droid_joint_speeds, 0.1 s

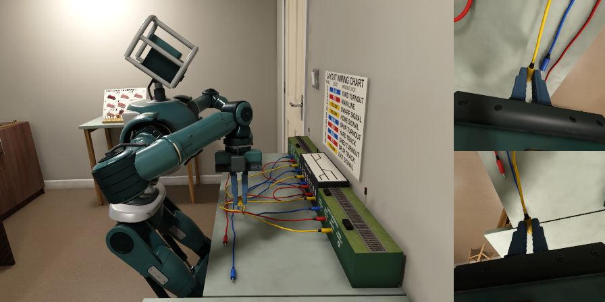R joints 134 84 -114 130 -81 110 -46, 304 -373 172, 0 -17 -98, 100 0 0, 11. L joints 113 74 -120 138 -96 89 -23, 298 305 51, -1 17 -99, -100 -7 -1, 10. Torso joints 302. Base. Camera 324 -1049 508, -6 95 -30, 100 5 -5

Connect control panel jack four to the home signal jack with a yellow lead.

[0.00, 0.00, 0.00, 0.00, 0.00, 0.00, 0.00, 1.00, 0.00, 0.00, 0.00, 0.00, 0.00, 0.00, 0.00, 1.00, 0.000, 0.000, 0.000, 0.00]
